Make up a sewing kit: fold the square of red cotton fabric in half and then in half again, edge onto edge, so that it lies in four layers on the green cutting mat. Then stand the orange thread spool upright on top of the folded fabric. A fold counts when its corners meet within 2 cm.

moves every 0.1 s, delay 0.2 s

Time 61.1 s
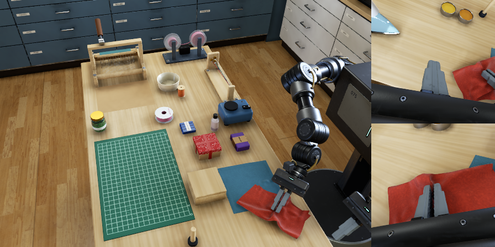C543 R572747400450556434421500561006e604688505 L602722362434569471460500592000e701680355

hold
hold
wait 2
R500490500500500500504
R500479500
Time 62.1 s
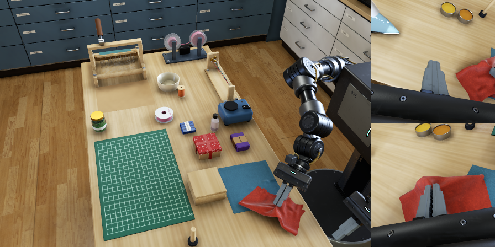C543 R572737400450556434421500561002e606684506 L602722362434569471460500592000e701680355

hold
hold
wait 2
R500492500
R500483500
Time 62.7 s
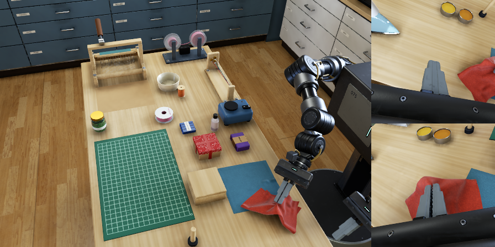C543 R572736400450556434421500561002e606683506 L602722362434569471460500592000e701680355

R500473501
R500467501
R498464502e505487503
R496463503e504488504
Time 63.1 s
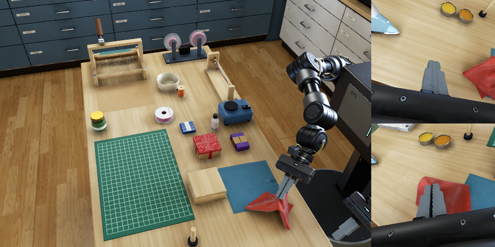C543 R572726400450556434421500561002e608678507 L602722362434569471460500592000e701680355

R495468504
R494473505
R496484503
R498494501
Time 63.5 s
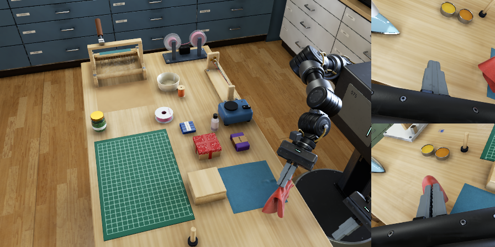C543 R570713402450556434421500561002e610673509 L602722362434569471460500592000e701679355

hold
hold
R501500501
hold
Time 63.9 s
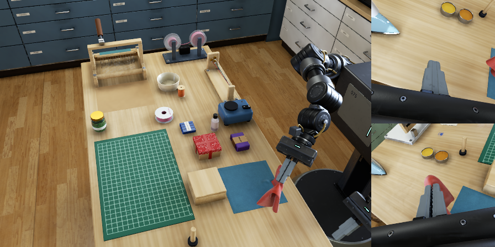C543 R570711402450556434421500561002e610672509 L602722362434569471460500592000e701679355

hold
hold
hold
hold
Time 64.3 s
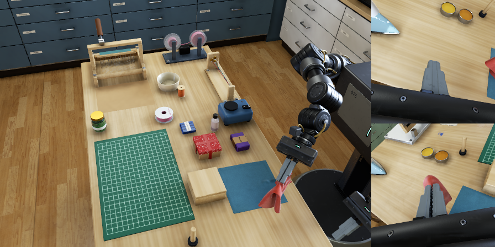C543 R570711402450556434421500561002e610672509 L602722362434569471460500592000e701679355

hold
hold
hold
hold
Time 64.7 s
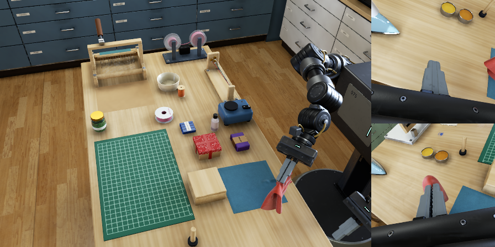C543 R570711402450556434421500561002e610672509 L602722362434569471460500592000e701679355

hold
hold
hold
hold
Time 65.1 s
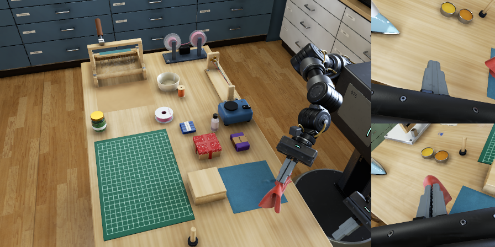C543 R570711402450556434421500561002e610672509 L602722362434569471460500592000e701679355

hold
hold
hold
hold
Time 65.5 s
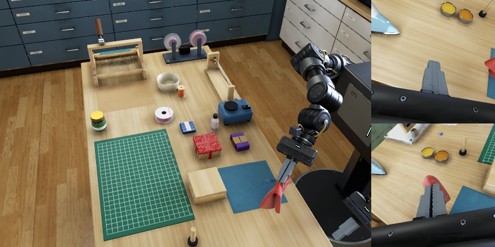C543 R570711402450556434421500561002e610672509 L602722362434569471460500592000e701679355

hold
hold
hold
hold
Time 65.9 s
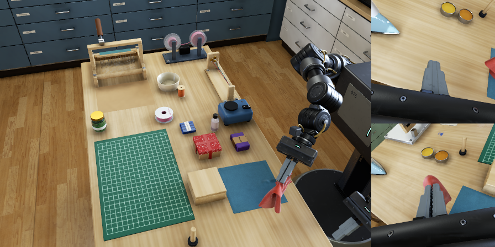C543 R570711402450556434421500561002e610672509 L602722362434569471460500592000e701679355

hold
hold
hold
hold
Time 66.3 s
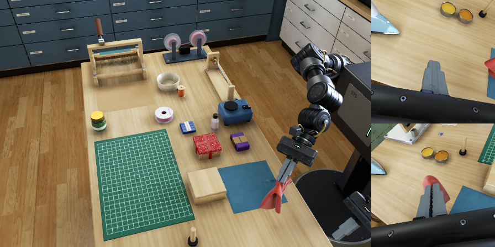C543 R570711402450556434421500561002e610672509 L602722362434569471460500592000e701679355

L501501509507502506500
L503502518515504513500e522540484
L505504527525505520500e532562480
L506505532531505523500
L505504530529503520500
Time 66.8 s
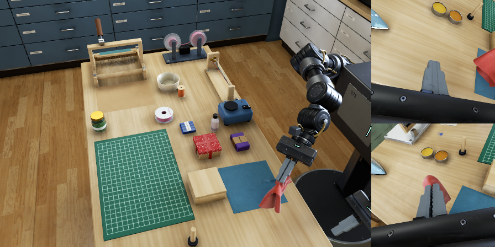C543 R570711402450556434421500561002e610672509 L603723369422562487466475591000e709694350

L504502524523502515500
L502501514513501509500
hold
hold
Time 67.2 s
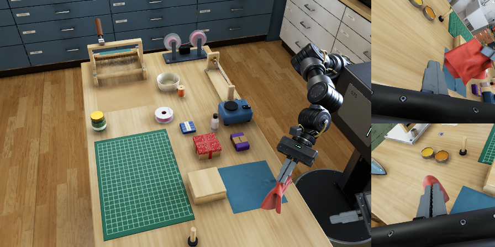C543 R570711402450556434421500561002e610672509 L605724378410543506477442578000e720711348

hold
hold
hold
hold
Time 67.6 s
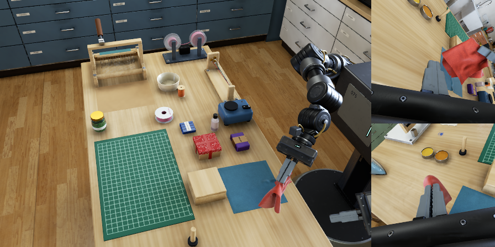C543 R570711402450556434421500561002e610672509 L605724378410543507478441578000e720712348

L500501501
hold
hold
hold
